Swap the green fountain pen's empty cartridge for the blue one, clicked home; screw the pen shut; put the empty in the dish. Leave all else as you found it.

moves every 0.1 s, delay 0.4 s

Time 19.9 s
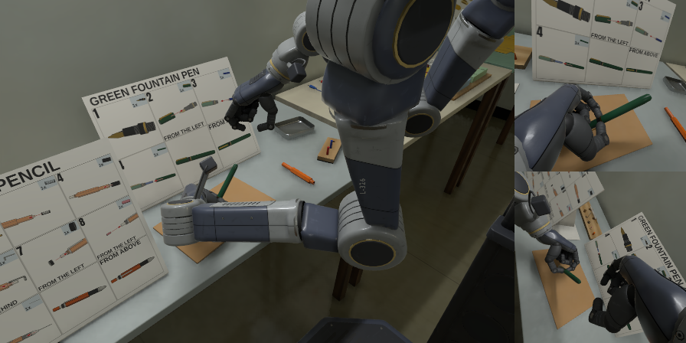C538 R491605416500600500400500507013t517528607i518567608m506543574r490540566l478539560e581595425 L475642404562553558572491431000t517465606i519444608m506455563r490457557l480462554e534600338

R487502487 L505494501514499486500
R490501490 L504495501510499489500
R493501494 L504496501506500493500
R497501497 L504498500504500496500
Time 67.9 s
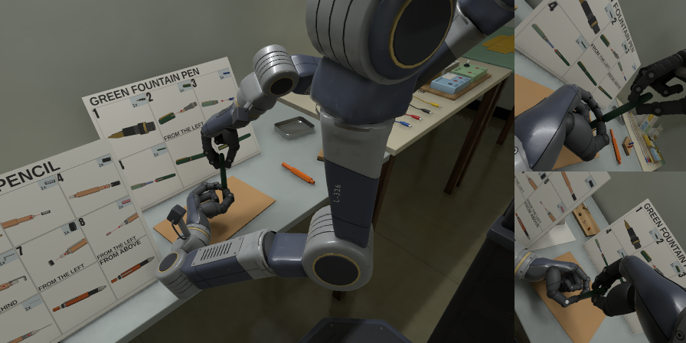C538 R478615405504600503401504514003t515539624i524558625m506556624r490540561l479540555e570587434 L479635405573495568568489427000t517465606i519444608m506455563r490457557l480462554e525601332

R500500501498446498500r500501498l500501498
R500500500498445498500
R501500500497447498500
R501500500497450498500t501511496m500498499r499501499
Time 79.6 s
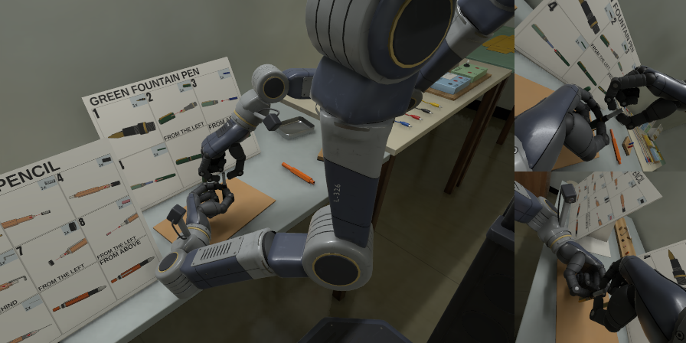C538 R477629405501600493404499472004t517532606i518559608m506543574r490540566l479539560e576588436 L479635406573495568568489427000t518465606i519445608m506455563r490457557l480462554e525601332

Rt501504497i501494497m500500499r500500499l500500498
Rt502510493i503490493m500500497r500500497
Rt502514492i503487491l501500497
Rm500500497r500500497l501501497
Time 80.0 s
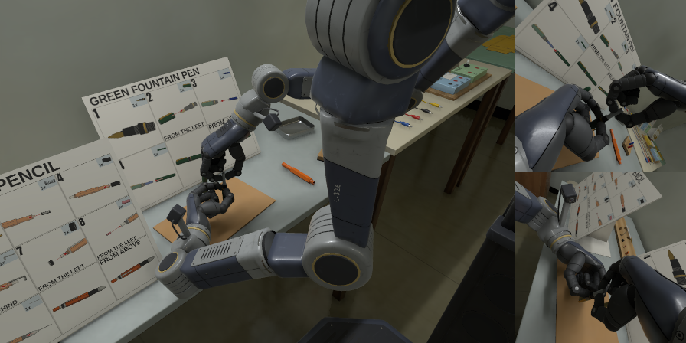C538 R477629405501600493404499472000t517535607i519555608m506543574r490540566l479539560e576588436 L479635406573495568568489427000t518465606i519445608m506455563r490457557l480462554e525601332

Rt502514492i503486491m500500497r500500497
Rm500500497r500500497l501501498
Rm500500497r500500497l500500498
Rt502514492m500500497l500500498
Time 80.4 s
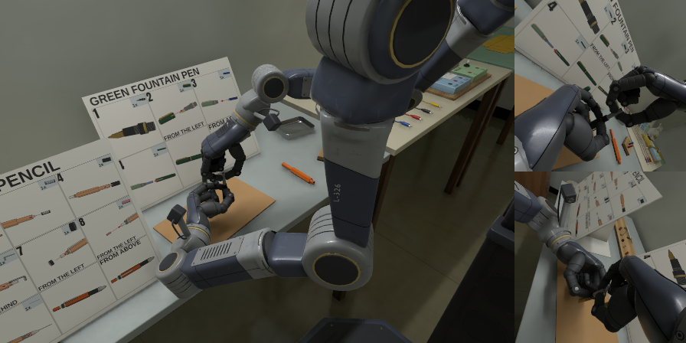C538 R477629405501600493404499472000t518536605i519554607m506543571r490540563l479539557e576588436 L479635406573495568568489427000t518465606i519445608m506455563r490457557l480462554e525601332

Rm500500497r500501497l500500498
hold
Rm500501497r500501498l500501498
hold
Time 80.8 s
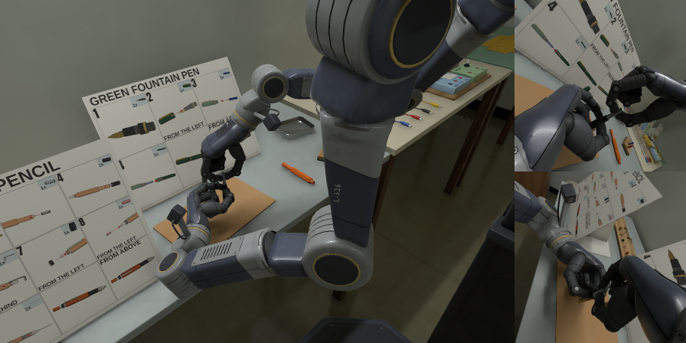C538 R477629405501600493404499472000t518536605i519554608m507543568r490540560l479540555e576588436 L479635406573495568568489427000t518465606i519445608m506455563r490457557l480462554e525601332

hold
R501496500m500501499r499501499l500501499
R501493500
R501490500
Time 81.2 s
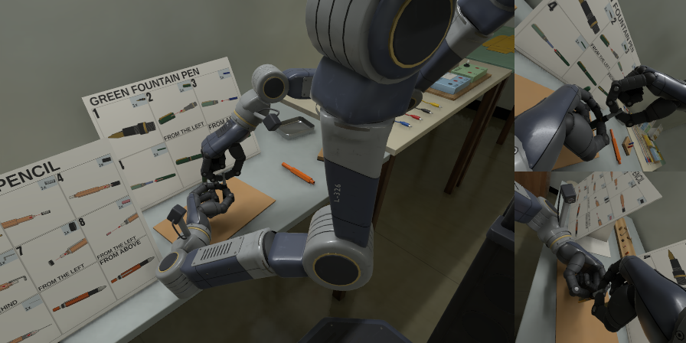C538 R477629405501600493404499472000t518537606i519554608m507544565r490541558l479540552e576588436 L479635406573495568568489427000t518465606i519445608m506455563r490457557l480462554e525601332

R501488500i503485489r500502499
R501487501
R501488501
R501494500
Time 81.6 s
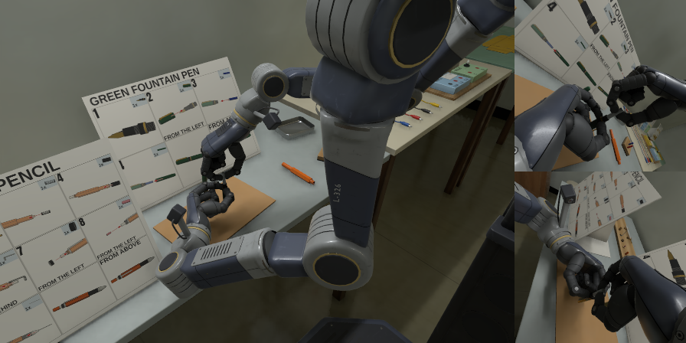C538 R477627405501600493404499472000t518537606i519554608m507545563r490542556l478542551e575588436 L479634406573495568568490427000t519465606i519445608m506455563r490457557l480462554e525601332

hold
hold
hold
R506501510501500500500
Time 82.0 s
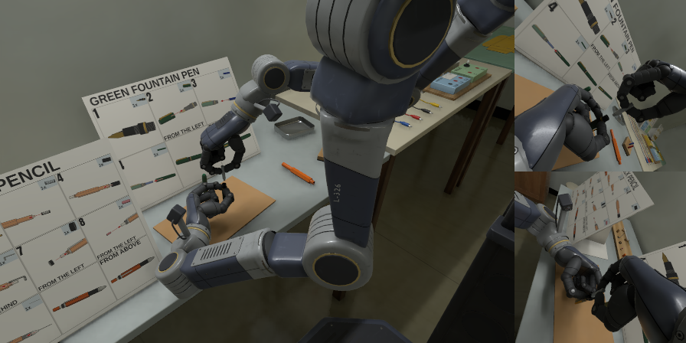C538 R477623405501600493404499472000t518537606i519554608m507545563r490543556l478542551e575587437 L479635405573495568568489427000t518465606i519445608m506455563r490457557l480462554e525601332

R511503521503501501500t501513493
R515504531505501501500
R518505538506501501500e521505506
R521506543506501501500e525505506
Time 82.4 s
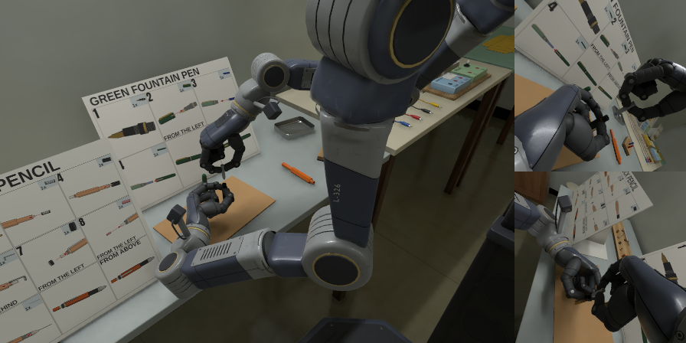C538 R477623407501600494404499472000t518537606i519554608m507545563r490543556l478542551e575588438 L479635405573495568568489427000t518465606i519445608m506455563r490457557l480462554e525601332

R523508545506501501500
R523509545507501501500
R524509544507501502500
R523508545507501502500
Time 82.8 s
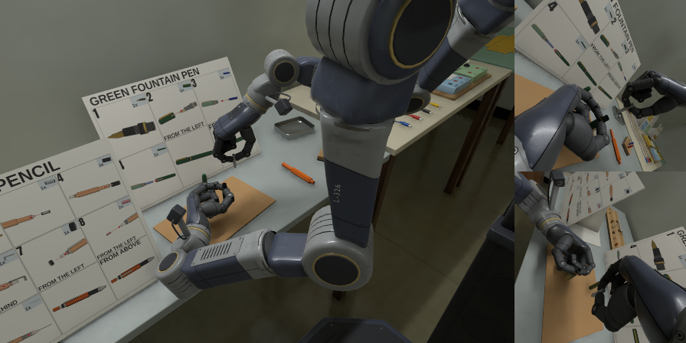C538 R483625420499600501404499474000t518537606i519554608m507545563r490543556l478542551e582589439 L479635406573495568568489427000t518465606i519445608m506455563r490457557l480462554e525601332

R522507546507501501500
R521507546508501501500
R521507546508501501500
R521507546507501501500e514499503
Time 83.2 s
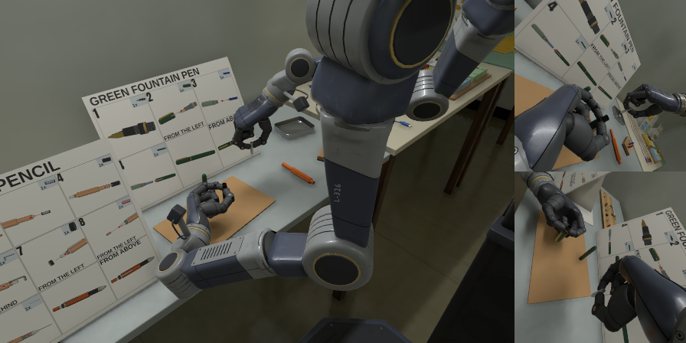C538 R494629443496599512403499475000t518537606i519554608m507545563r490543556l478542551e596593437 L479635406573495568568489427000t518465606i519445608m506455563r490457557l480462554e525601332

R521507546507501501500e513498505
R522508546507501502500i503484488e512498504
R522509546507501502500
R523508546507501501500
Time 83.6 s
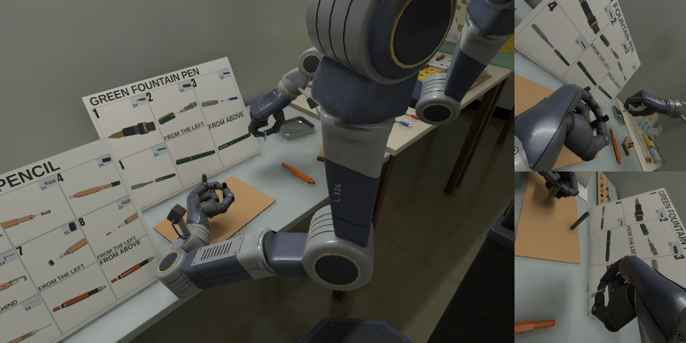C538 R503633464495597522403500477000t518537606i519554608m507545563r490543556l478542551e603594436 L479635406573495568568489427000t518465606i519445608m506455563r490457557l480462554e525601332

R523507546508501501500
R522507545508501502500
R521508544507501502500
R521507543506501502500
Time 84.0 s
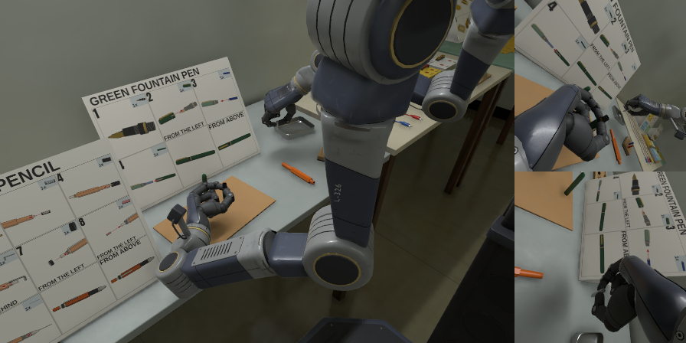C538 R512636482493595531402500478000t518537606i519554608m507545563r490543556l478542551e607593437 L479635406573495568568489427000t518465606i519445608m506455563r490457557l480462554e525601332

R519507540506501501500
R515510531506501501500
R510514520505501501500
R506512509504501501500
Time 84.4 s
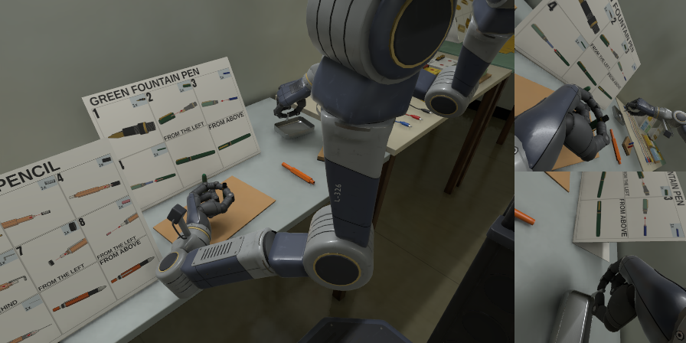C538 R521639502491591541402500479000t518537606i519554608m507545563r490543556l478542551e610592440 L479635406573495568568489427000t518465606i519445608m506455563r490457557l480462554e525601332

R502507502
R501503499
hold
hold
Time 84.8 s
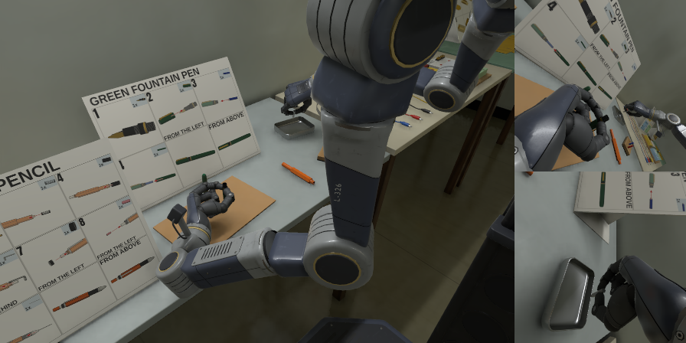C538 R527645515490587549402500481000t517537606i519554608m507545563r490543556l478542551e610590443 L479635406573495568568489427000t518465606i519445608m506455563r490457557l480462554e525601332

Rt502513494i503484487
hold
R499499498
hold
hold
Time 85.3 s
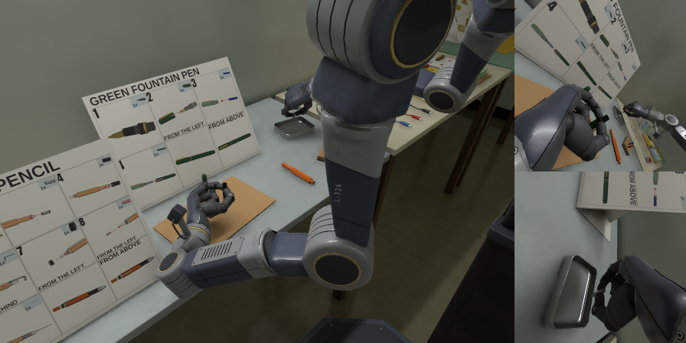C538 R527646515491587549402500481000t517537606i519554608m507545563r490543556l478542551e610590443 L479635406573495568568489427000t518465606i519445608m506455563r490457557l480462554e525601332

hold
R500501499
R500503499
R501504499
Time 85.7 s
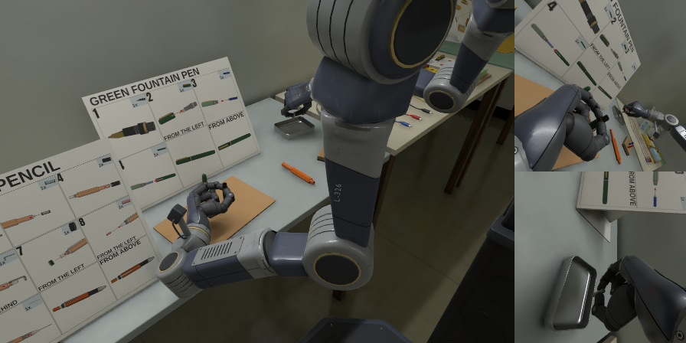C538 R527646515491587549402500481000t517537606i519553608m507545563r490543556l478542551e610590443 L479635406573495568568489427000t518465606i519445608m506455563r490457557l480462554e525601332

R501504499
R500504499
R500505500
R501505500
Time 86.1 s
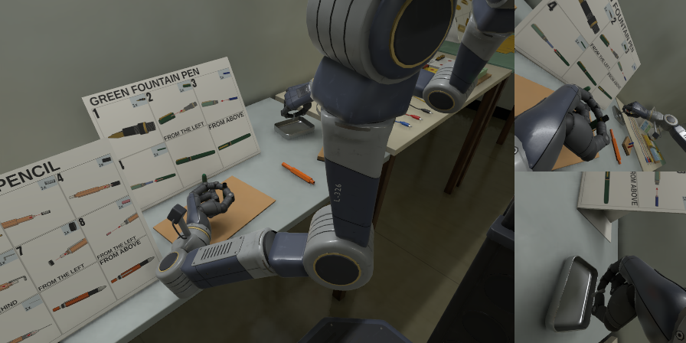C538 R527647515491587549402500481000t517537606i519553608m507545563r490543556l478542551e609590443 L479635406573495568568489427000t518465606i519445608m506455563r490457557l480462554e525601332

R501504499
R501505498
R501505498
R501505499
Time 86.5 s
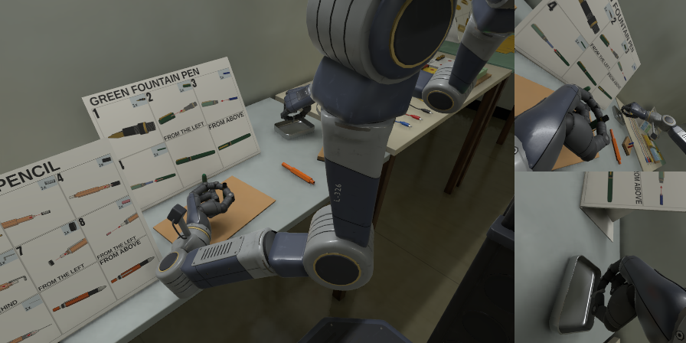C538 R527649515491587549402500481000t517537606i519553608m507545563r490543556l478542551e609590443 L479635406573495568568489427000t518465606i519445608m506455563r490457557l480462554e525601332

R500505499
R500505499
R500505499
R501505500
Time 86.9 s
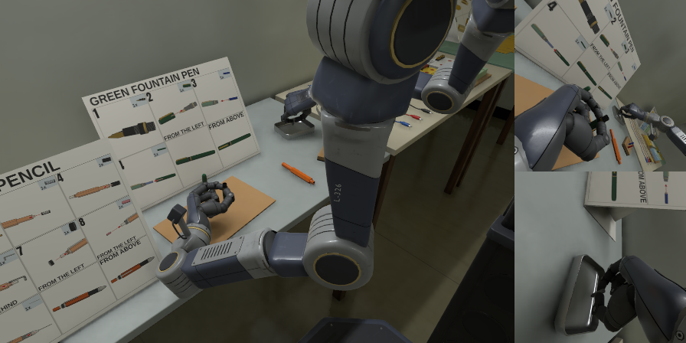C538 R527652515490587549402500481000t517537606i519553608m507545563r490543556l478542551e609590442 L479635406573495568568489427000t518465606i519445608m506455563r490457557l480462554e525601332

R501499499
hold
hold
hold
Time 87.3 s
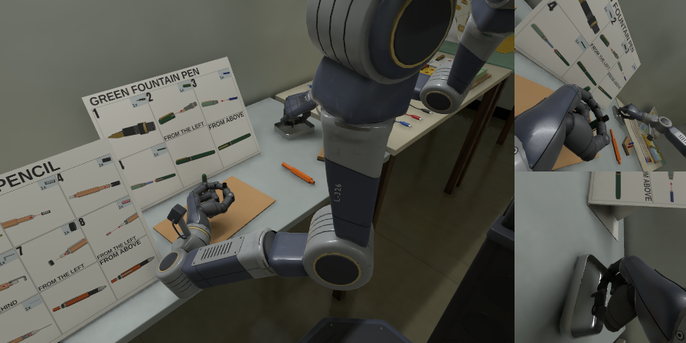C538 R527654515490587549402500481000t517536606i519553608m507545563r490543556l478542551e608590443 L479635406573495568568489427000t518465606i519445608m506455563r490457557l480462554e525601332

hold
hold
Rt502512494i503486489
Rt501505498i501493496
